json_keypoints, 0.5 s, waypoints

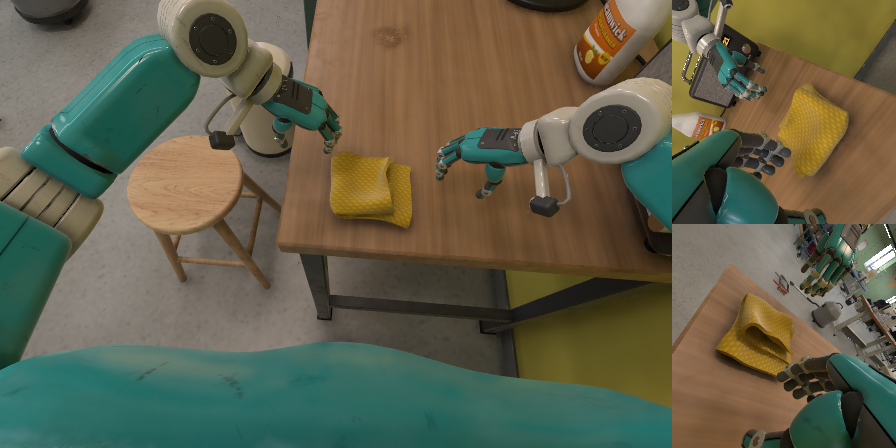R 335 -132 65, -5 4 -100, 48 88 1, 41, tips 10 6 82, 14 57 83, 3 57 83, -8 57 80, -18 58 72. L 360 63 87, 10 5 -99, -3 100 5, 43, tips 10 -4 82, 14 -57 83, 3 -57 83, -8 -57 80, -18 -58 72. Camera 108 4 415, 41 4 -91, 8 -100 0
{"right": {"points": [341.9, -135.9, 184.6, 320.8, -158.4, 64.7, 349.9, -104.7, 65.0], "thumb": [10.1, 5.9, 82.4], "index": [13.9, 56.7, 82.7], "middle": [2.6, 57.0, 82.8], "ring": [-8.2, 57.3, 80.4], "little": [-18.1, 58.4, 71.8]}, "left": {"points": [348.9, 56.8, 206.4, 359.4, 94.2, 88.6, 361.5, 31.5, 85.7], "thumb": [9.8, -4.5, 82.0], "index": [13.9, -57.0, 82.7], "middle": [2.7, -57.3, 82.9], "ring": [-8.3, -57.2, 80.4], "little": [-18.4, -57.6, 72.5]}}

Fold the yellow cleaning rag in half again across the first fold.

{"right": {"points": [341.8, -101.4, 157.9, 338.0, -134.9, 38.7, 346.2, -73.8, 37.2], "thumb": [10.2, 5.3, 82.3], "index": [13.9, 57.0, 82.7], "middle": [2.6, 56.8, 82.8], "ring": [-8.2, 57.1, 80.4]}, "left": {"points": [357.4, 33.8, 184.2, 364.1, 74.0, 67.0, 363.6, 11.4, 62.3], "thumb": [9.8, -4.2, 81.9], "index": [13.7, -57.6, 82.6], "middle": [2.9, -57.5, 82.5], "little": [-18.8, -59.4, 71.8]}}
